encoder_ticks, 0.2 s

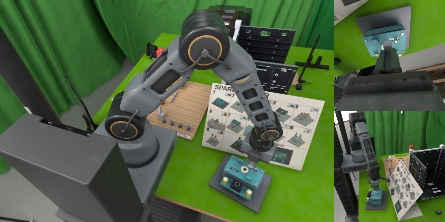R joints 72 36 115 1 29 -59, 185 -387 166, 0 1 -100, -23 -97 -1, 11. Torso joints 592. Base. Camera -291 -300 851, 63 31 -71, 37 -93 -7
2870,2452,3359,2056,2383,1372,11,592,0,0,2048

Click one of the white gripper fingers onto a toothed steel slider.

2896,2488,3324,2049,2380,1348,0,592,0,0,2048
